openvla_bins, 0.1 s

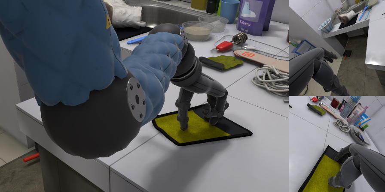R 116 52 728, -3 88 48, 88 -20 42, 50, tips 17 13 124, 27 79 124, 6 80 124, -13 40 67. L -389 -114 640, -3 87 48, 7 48 -87, 96, tips 17 13 122, 29 -106 123, 6 -107 125, -18 -107 121. Camera 409, 4 -88 -48

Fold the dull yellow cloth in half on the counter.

128 128 128 128 128 128 133 128 128 128 128 128 128 128 128 128 128 128 128 128 128 128 128 128 128 255 128 128 128 128 128 128 128 128 128 128 128 128
